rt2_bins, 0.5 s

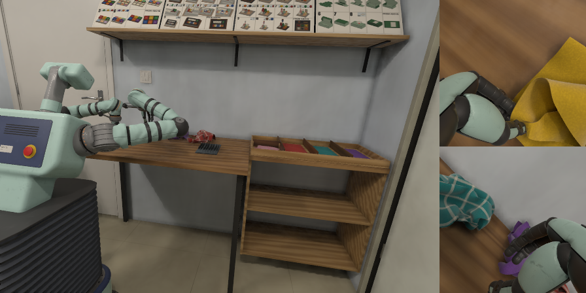R 573 -210 937, 25 0 -97, 97 0 25, 33, tips 13 16 105, 18 62 105, 3 62 105. L 517 -1 824, 4 62 -79, 6 78 62, 0, tips 10 -35 104, 16 -45 105, 3 -45 105. Base. Camera -596 -799 1158, 95 13 -27, 15 -99 6

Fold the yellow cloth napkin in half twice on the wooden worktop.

0 128 128 128 128 128 128 151 128 128 128 128 128 128 128 128 128 128 126 129 110 128 128 255 126 145 134 129 115 132 128 119 130 128 128 128
